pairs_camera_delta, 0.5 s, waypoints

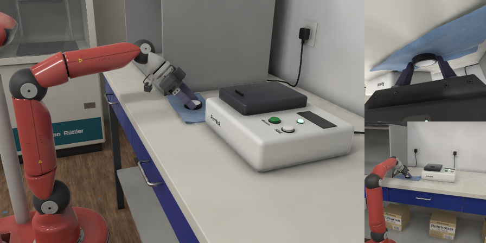R 34 -64 1134, 70 69 20, 13 -40 91, 61. Camera 1315, 0 -92 -40

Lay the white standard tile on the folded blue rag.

position x=+1 y=+1 z=-2 rotation rx=+0.1 ry=+0.1 rz=-0.1 grip=-10
